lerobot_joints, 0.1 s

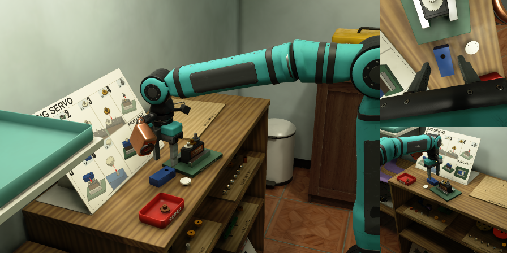R joints 9 1 104 -1 76 -72, 649 -91 66, -1 -1 -100, -89 45 0, 56. Camera 332 997 688, 19 -89 -42, -98 -19 -4
{"j1.pos": 8.6, "j2.pos": 0.6, "j3.pos": 103.7, "j4.pos": -0.5, "j5.pos": 75.9, "j6.pos": -72.0, "grip.pos": 51}

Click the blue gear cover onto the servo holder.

{"j1.pos": 7.2, "j2.pos": 1.2, "j3.pos": 103.5, "j4.pos": -0.1, "j5.pos": 75.3, "j6.pos": -70.7, "grip.pos": 51}
